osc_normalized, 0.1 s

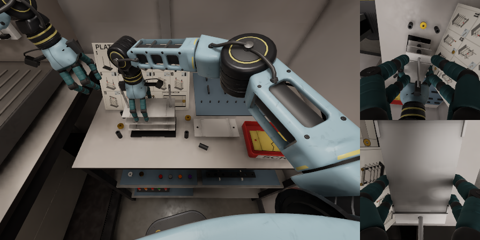R 535 30 142, 1 -3 -100, -97 23 -1, 91, tips 19 -53 131, 19 55 132, -19 55 132, -19 -53 132. L 552 164 271, 0 -26 -97, 100 -2 0, 32, tips 18 24 131, 19 -24 131, -19 -24 131, -19 24 131. Base. Camera 127 -16 575, 58 -14 -80, -24 -97 0

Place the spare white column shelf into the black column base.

[0.000, -0.003, 0.000, 0.000, 0.000, 0.000, -0.74, 0.000, -0.015, 0.000, 0.000, 0.016, -0.001, 0.000, 0.016, -0.001, 0.000, -0.016, -0.001, 0.000, 0.000, 0.000, 0.000, 0.000, 0.000, 0.43, 0.000, 0.000, 0.000, 0.000, 0.000, 0.000, 0.000, 0.000, 0.000, 0.000, 0.000, 0.000, 0.000, 0.000, 0.000]
